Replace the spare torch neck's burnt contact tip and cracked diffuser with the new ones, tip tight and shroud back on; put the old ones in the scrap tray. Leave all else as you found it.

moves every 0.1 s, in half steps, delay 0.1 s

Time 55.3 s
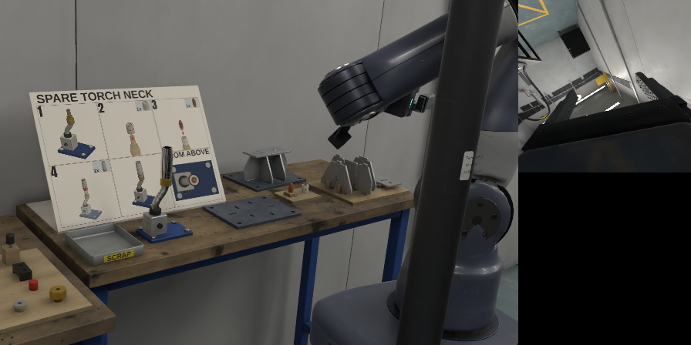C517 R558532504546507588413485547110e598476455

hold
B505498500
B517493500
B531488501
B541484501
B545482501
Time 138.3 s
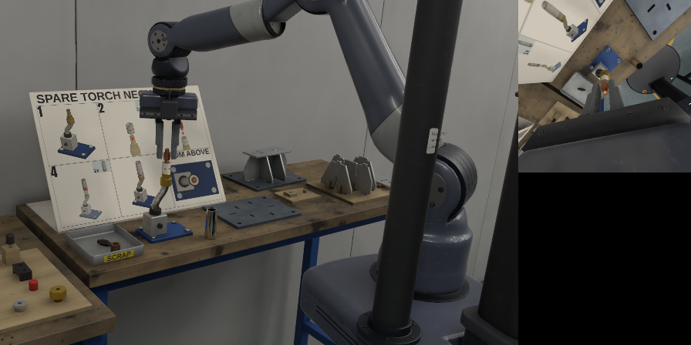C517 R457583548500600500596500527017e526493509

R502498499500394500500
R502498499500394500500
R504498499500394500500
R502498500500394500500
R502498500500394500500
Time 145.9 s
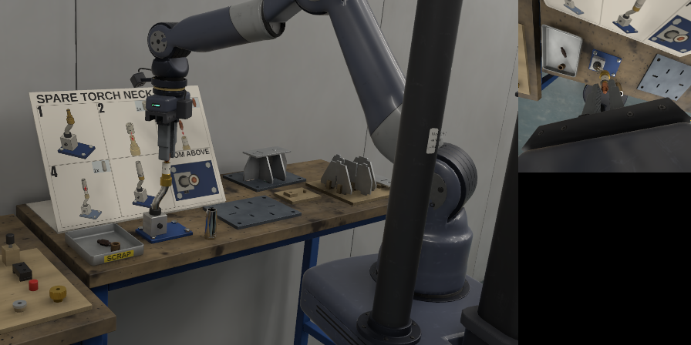C517 R457583548500600500519500598017e526493509

R502498499500394500500
R502498499500394502500
R502498499500396502500
R504498501500394500500
R502498500500392500500
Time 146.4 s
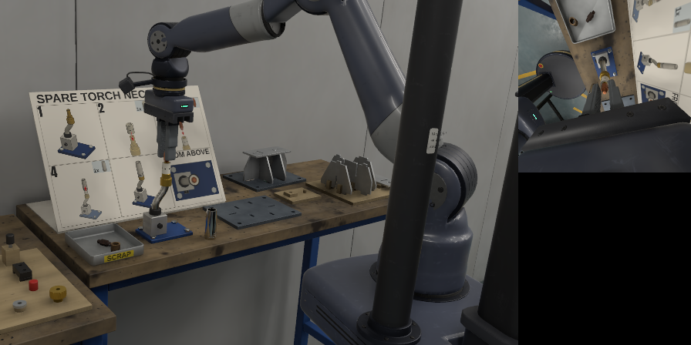C517 R457583548500600500428500569017e526493509

R502498499500394500500
R504498499500394500500
R504498499500394502500
R502498500500400502500
R502498500500438500500
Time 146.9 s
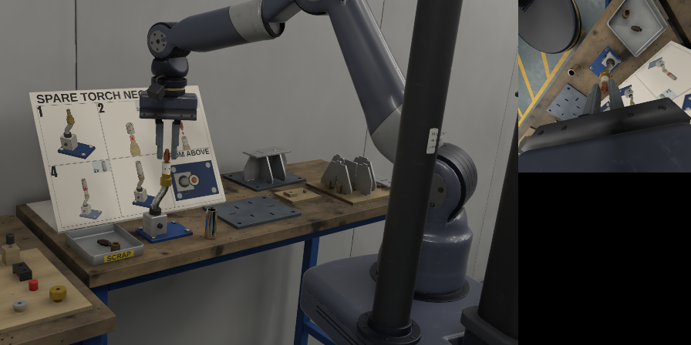C517 R457583548500600500403500475017e526493509

R502500500500478500500
hold
R502498499500500500483
hold
R502498499
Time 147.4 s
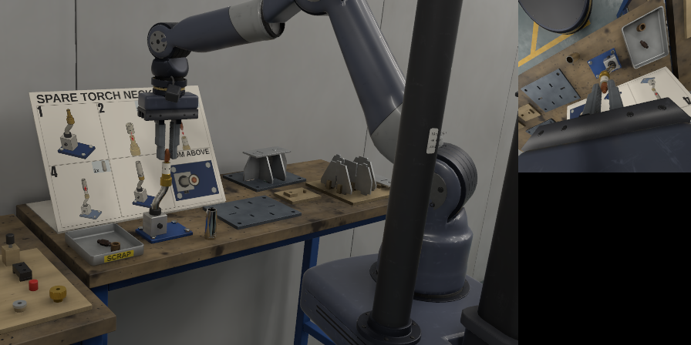C517 R457583548500600500414500449011e526493509

hold
R502498499500508500500
R502498499500546500500
R502498499500586500500
R502498499500602500500
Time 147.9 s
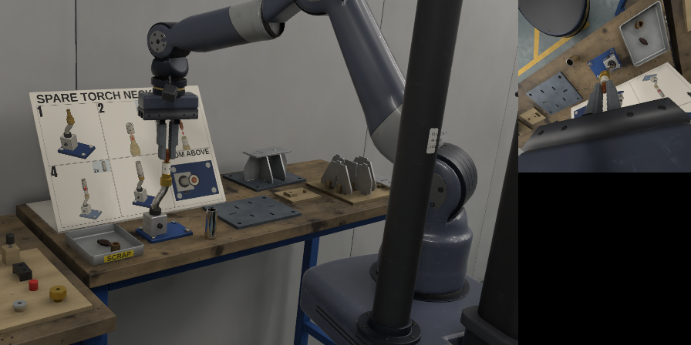C517 R457583548500600500407500463010e526493509

R502498499500604500500
R502498499500606500500
R502498499500606500500
R502498499500606498500
R502498499500606498500
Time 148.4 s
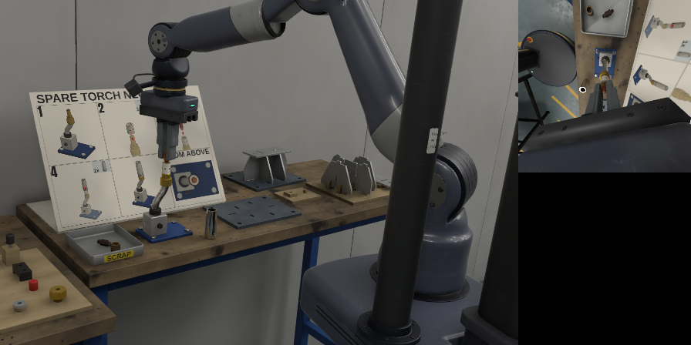C517 R457583548500600500418500557010e526493509

R502498499500608500500
R502498499500606500500
R502498499500606500500
R502498499500606500500
R502498499500606500500
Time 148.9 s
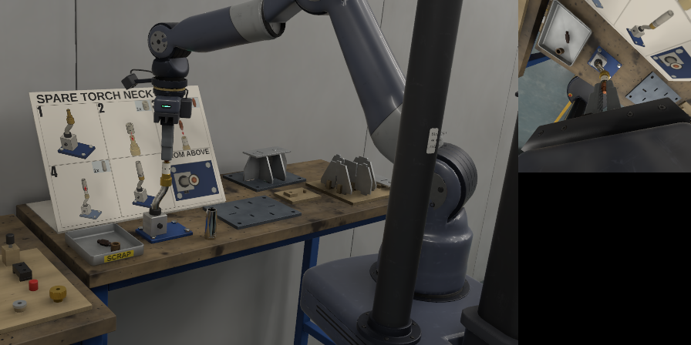C517 R457583548500600500504500600010e526493509

R502498500500606500500
R502498500500606500500
R502498500500606500500
R502498500500608500500
R502498500500608500500
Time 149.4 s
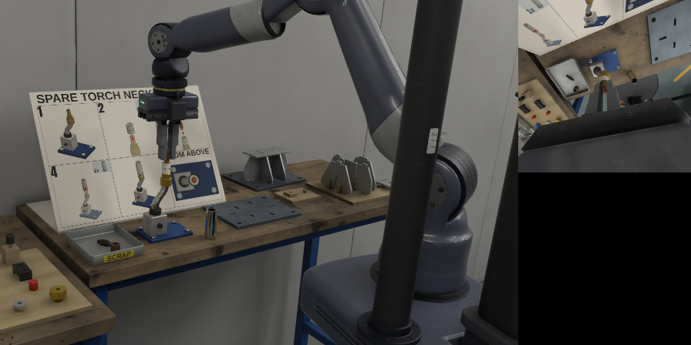C517 R457583548500600500586500550010e526493509

R502498500500608500500
R502498500500606500500
R502498500500606500500
R502498500500606500500
R502498499500606500500
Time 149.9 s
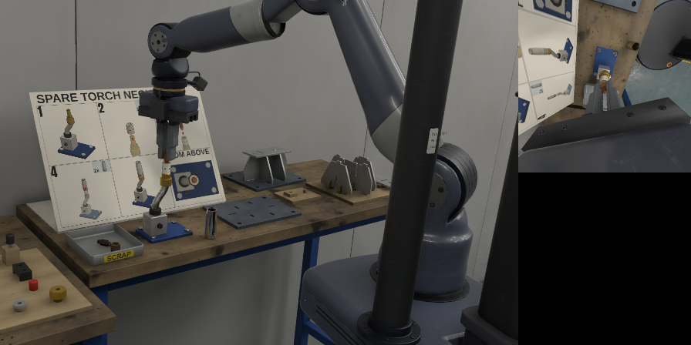C517 R457584548500600500588500453010e526493509

R502498499500606500500
R502498499500606500500
R502498499500598500500
R502498499500564500500
hold
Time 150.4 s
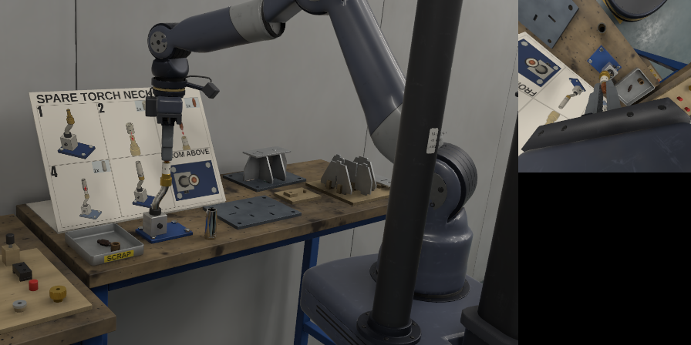C517 R457584548500600501510501401010e526493509

hold
R502498499498500500500
hold
R502498499500500500500
hold
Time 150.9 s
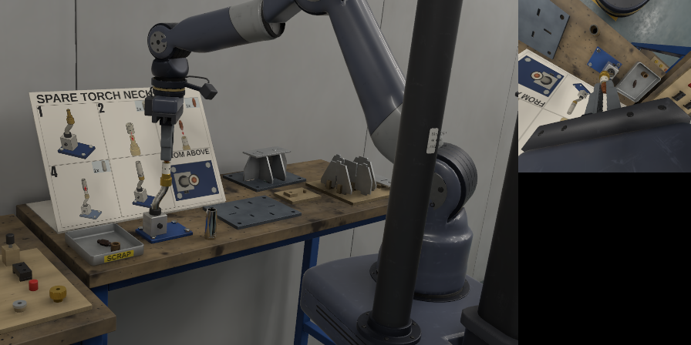C517 R457584548500600500500500400010e526493509

R502498499500500500510
R502498499500500500507
hold
hold
R504498501500492500500
R504498501500456500500
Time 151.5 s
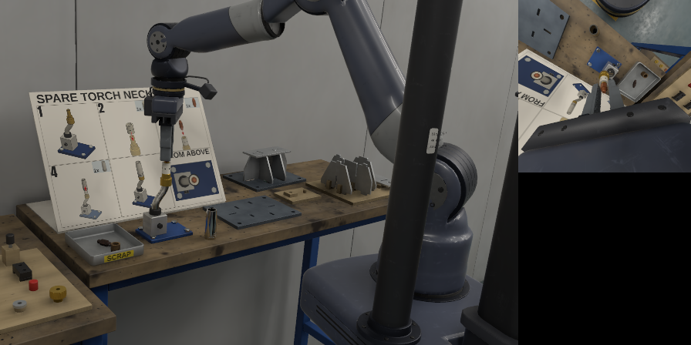C517 R457584548500600500501500400017e526493509

R502498500500416500500
R502498500500398502500
R502498499500394502500
R504498499500394500500
R502500499500394500500
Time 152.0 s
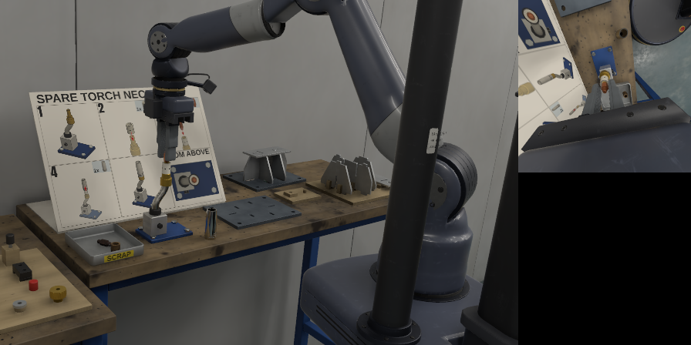C517 R457583548500600500574500433017e526493509

R502500500500394500500
R504498501500392500500
R504498499500394500500
R502498499500394500500
R502498499500392500500
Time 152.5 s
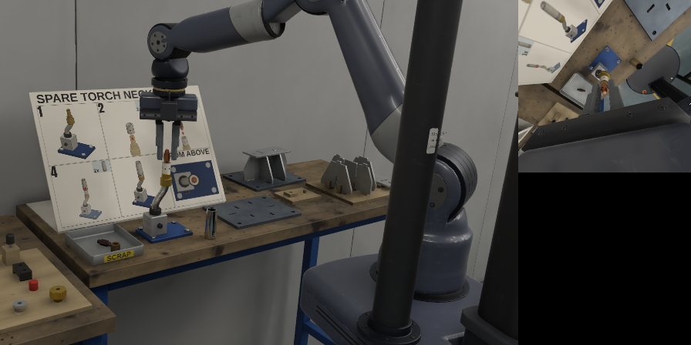C517 R457584548500600500596500526017e526493509

R502498500498394500500
R502498500498396500500
R502498500500394502500
R502498499500394502500
R504498499500394500500
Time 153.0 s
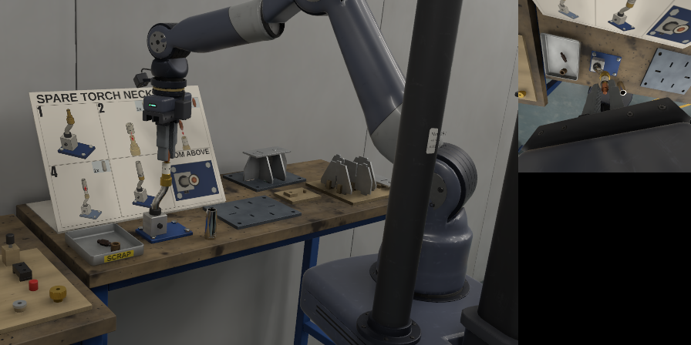C517 R457584548500600500529500596017e526493509

R502498499500392500500
R502498499500392502500
R502498500500394502500
R504498501500394500500
R504500501500394500500
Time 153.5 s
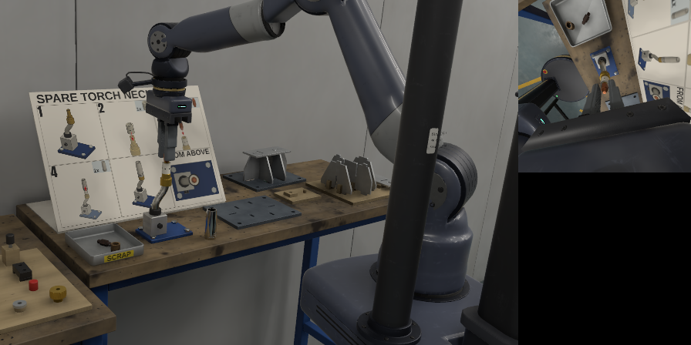C517 R457583548500600500435500576017e526493509

R502498499500394500500
R502498499500394502500
R502498499500394502500
R504498501501392502500
R502498500502400500500
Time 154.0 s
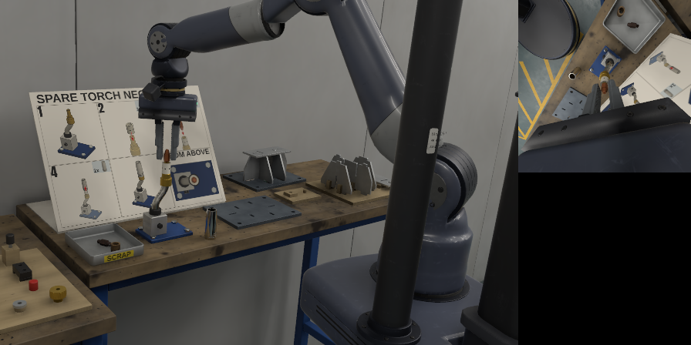C517 R457584548500600500401500486017e526493509

R502498499500438500500
R502500499500480500500
hold
R502498499500500500483
hold
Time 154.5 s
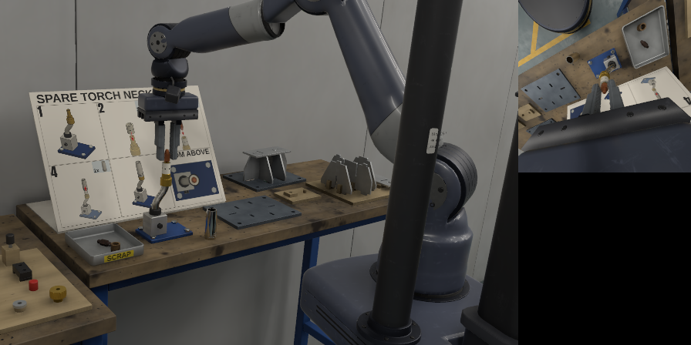C517 R457584548500600500414500450017e526493509

R502498500
hold
R502498500500508502500
R502498500500546502500
R502498500500584500500
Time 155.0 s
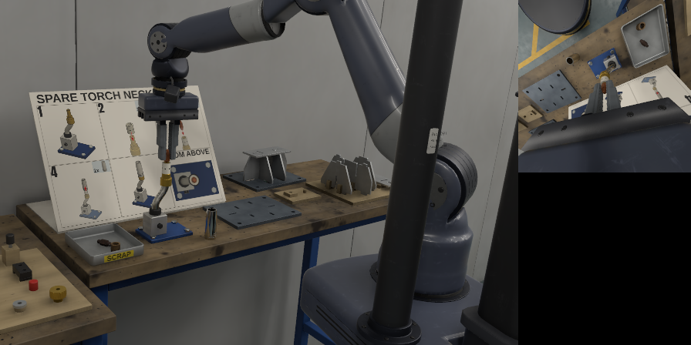C517 R457584548500600500411500455010e526493509

R502498500500602500500
R502498500500606500500
R502498500500608500500
R502498500500606500500
R502498500500606500500
